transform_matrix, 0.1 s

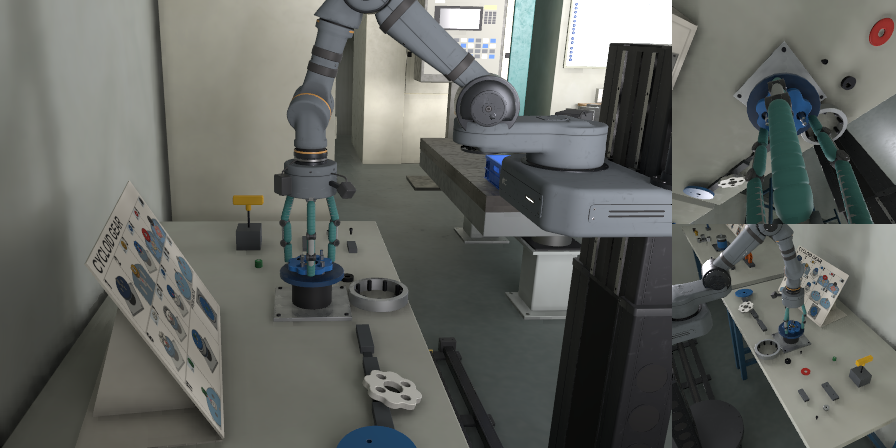R 523 -60 94, 0 0 -100, 0 -100 0, 84. Base. Camera 559 1097 532, -7 -95 -30, -100 7 2
matrix: 1.000 -0.003 -0.001 0.523 -0.003 -1.000 0.002 -0.060 -0.001 -0.002 -1.000 0.094; gripper: 0.084
base: 0.000 0.000 0.000

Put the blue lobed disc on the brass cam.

matrix: 1.000 -0.003 -0.001 0.523 -0.003 -1.000 0.002 -0.060 -0.001 -0.002 -1.000 0.091; gripper: 0.078
